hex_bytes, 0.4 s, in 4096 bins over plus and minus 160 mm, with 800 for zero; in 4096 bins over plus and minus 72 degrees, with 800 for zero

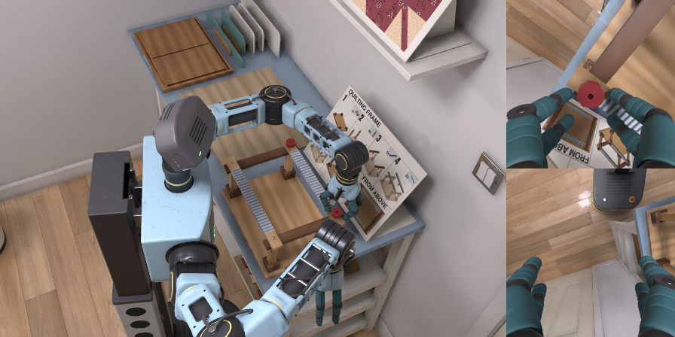R 173 1121 579, 0 100 0, -11 0 99, 112, tips 19 -66 131, 19 66 131, -19 66 131, -19 -66 131. L 266 1249 914, 0 100 0, -87 0 50, 42, tips 19 29 131, 19 -29 131, -19 -29 131, -19 29 131. Base. Camera 2259, 1 76 65, 100 -1 0

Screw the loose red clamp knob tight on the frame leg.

8008008008008008000008008008008008008008008008008008008008558B67FC80180226DA08800800800800800800800800800800800800800800800
